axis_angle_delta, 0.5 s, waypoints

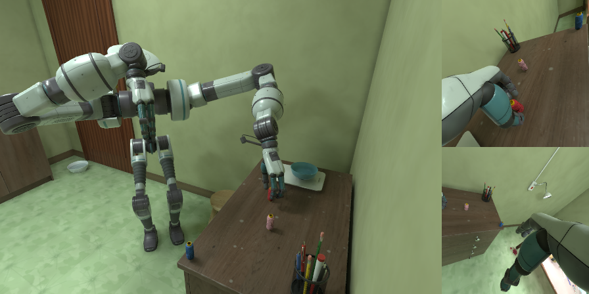R 643 16 327, 0 0 -100, 100 0 0, 119, tips 21 -14 152, 30 130 154, 6 130 155. L 776 445 52, 0 0 -100, -100 0 0, 47, tips 22 -23 153, 30 -90 154, 6 -91 154. Camera 1491 25 610, -87 26 -41, 29 96 -1

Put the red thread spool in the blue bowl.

right position: 0.0 0.0 0.0
left gripper: 3.1; thumb: 0.0 -0.7 0.0; index: 0.0 0.8 0.0; middle: 0.0 1.0 0.0
